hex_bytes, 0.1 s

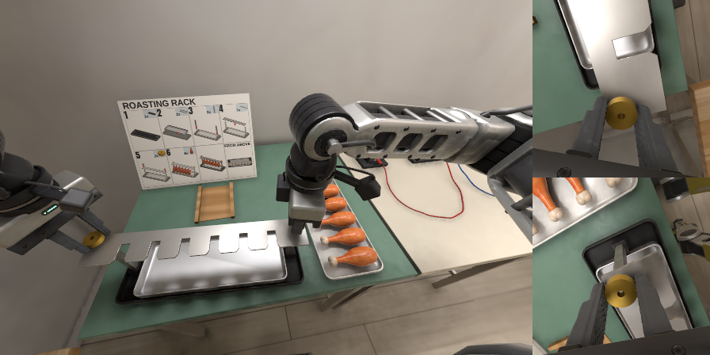R 62 318 187, 0 100 0, -11 0 -99, 28. L -325 316 149, 0 100 -1, -38 -1 -93, 28. Base. Head -4 46. Camera 501, 0 72 70, 100 0 0

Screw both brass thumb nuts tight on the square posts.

800800800800800800D2B7FF80280082380BAD2D3B800800800800800
